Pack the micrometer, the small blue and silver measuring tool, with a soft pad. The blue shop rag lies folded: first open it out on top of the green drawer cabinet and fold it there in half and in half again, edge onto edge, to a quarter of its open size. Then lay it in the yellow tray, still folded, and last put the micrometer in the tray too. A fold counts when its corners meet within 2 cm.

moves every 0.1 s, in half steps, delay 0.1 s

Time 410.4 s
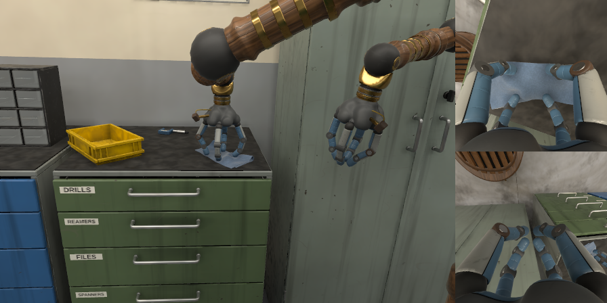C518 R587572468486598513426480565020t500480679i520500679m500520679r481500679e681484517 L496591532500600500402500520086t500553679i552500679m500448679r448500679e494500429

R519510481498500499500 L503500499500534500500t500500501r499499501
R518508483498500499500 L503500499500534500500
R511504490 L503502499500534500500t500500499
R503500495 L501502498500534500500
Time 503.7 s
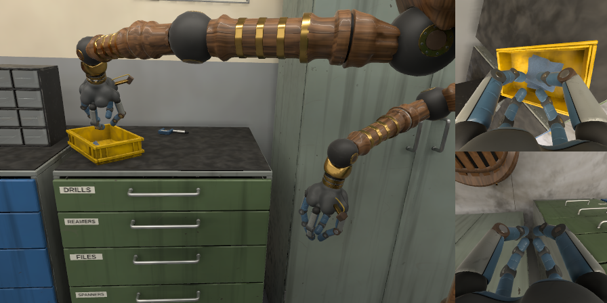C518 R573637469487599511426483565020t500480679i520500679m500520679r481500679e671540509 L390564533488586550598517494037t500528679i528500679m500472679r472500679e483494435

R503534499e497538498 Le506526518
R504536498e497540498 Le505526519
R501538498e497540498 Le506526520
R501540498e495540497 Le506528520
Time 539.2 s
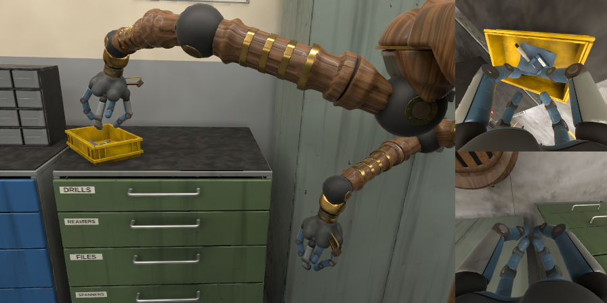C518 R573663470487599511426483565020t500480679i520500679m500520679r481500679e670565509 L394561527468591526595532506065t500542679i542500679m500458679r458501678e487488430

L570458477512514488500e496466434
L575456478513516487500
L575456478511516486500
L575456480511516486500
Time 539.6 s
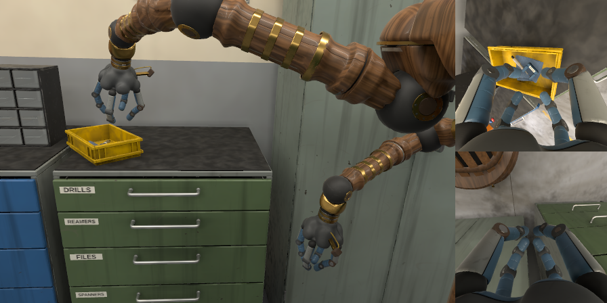C518 R573663469487599511426483565020t500480679i520500679m500520679r481500679e670565509 L410553523479591537597524497065t500542679i542500679m500458679r458501678e487479413

L558466486510512487500
L529482492
hold
hold
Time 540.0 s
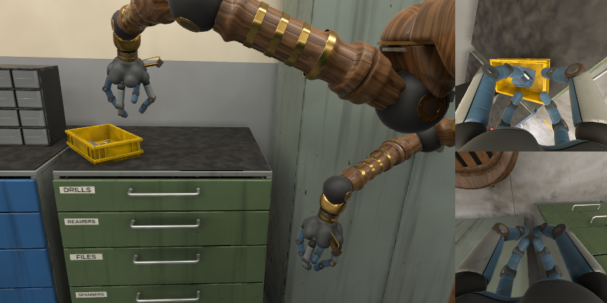C518 R573663470487599511426483565020t500480679i520500679m500520679r481500679e670565509 L417548521485590541598519493065t500542679i542500679m500458679r458501678e488477406

L503498499
hold
hold
L502496497
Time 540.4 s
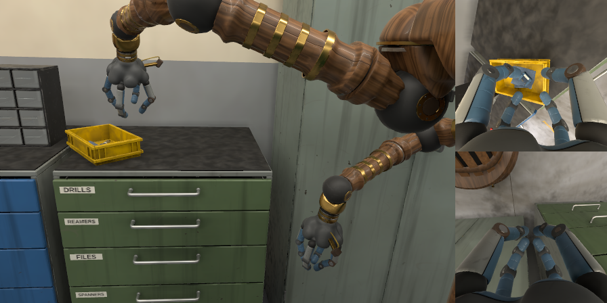C518 R573663470487599511426483565020t500480679i520500679m500520679r481500679e670565509 L417548521486590541598519493065t500542679i542500679m500458679r458501678e488478406

hold
hold
hold
hold
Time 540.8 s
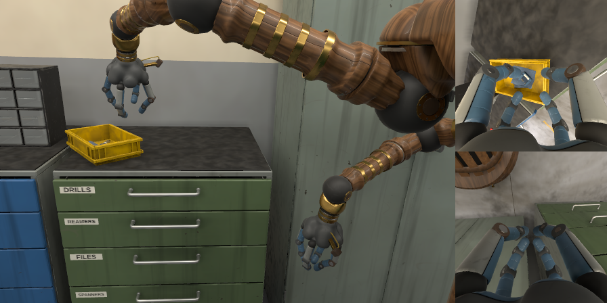C518 R573663470487599511426483565020t500480679i520500679m500520679r481500679e670565509 L417548521486590541598519493065t500542679i542500679m500458679r458501678e488478406

hold
hold
hold
hold
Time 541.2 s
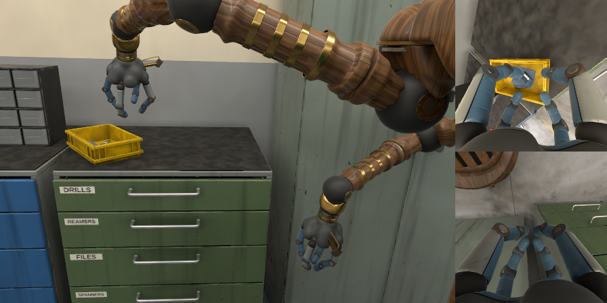C518 R573663470487599511426483565020t500480679i520500679m500520679r481500679e670565509 L417548521486590541598519493065t500542679i542500679m500458679r458501678e488478406

hold
hold
hold
hold
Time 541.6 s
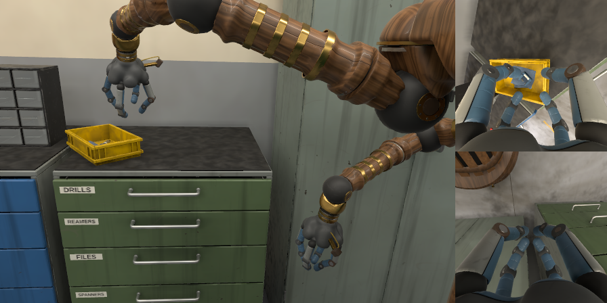C518 R573663470487599511426483565020t500480679i520500679m500520679r481500679e670565509 L417548521486590541598519493065t500542679i542500679m500458679r458501678e488478406

done
